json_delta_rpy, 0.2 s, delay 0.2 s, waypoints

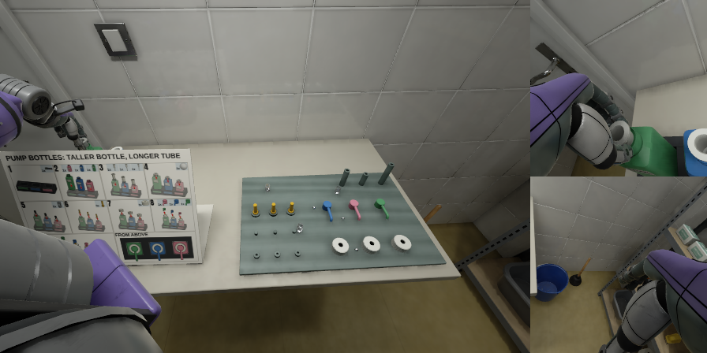R 438 -400 408, 0 0 -100, 100 0 0, 96, tips 15 -12 123, 21 106 124, 4 106 125, -13 107 122. L 207 796 178, -2 7 -100, -34 -94 -6, 19, tips 15 -29 124, 24 -64 125, 6 -62 125, -10 -41 59. Base. Head 37 46. Camera 134 48 555, 56 42 -71, 60 -80 0

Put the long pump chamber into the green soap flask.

{"right": {"position": {"x": 0.2, "y": 0.6, "z": 0.1}, "rotation": {"roll": -0.1, "pitch": 0.1, "yaw": 0.0}}, "left": {"position": {"x": -0.3, "y": -0.3, "z": 14.3}, "rotation": {"roll": 0.2, "pitch": 0.3, "yaw": 0.3}, "grip": 0.37, "thumb": {"thumb_x": -0.1, "thumb_y": 10.0, "thumb_z": 0.0}, "index": {"index_x": 0.0, "index_y": -9.8, "index_z": 0.0}, "middle": {"middle_x": 0.0, "middle_y": -11.8, "middle_z": 0.1}, "ring": {"ring_x": 0.0, "ring_y": 0.5, "ring_z": 2.5}}, "base": {"forward": 0.4, "left": -0.5, "turn_left": 0.0}, "head": {"pan": -0.7, "tilt": -0.3}}
